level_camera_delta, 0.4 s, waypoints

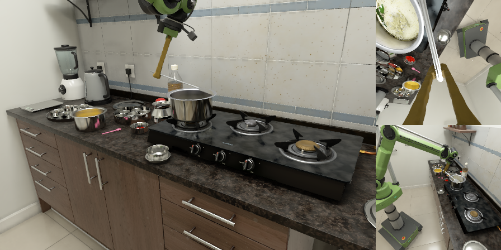R -113 153 939, -37 93 1, 2 2 -100, 10. Camera 472, -1 35 94, 100 3 0

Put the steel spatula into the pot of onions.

R450484626499514518490
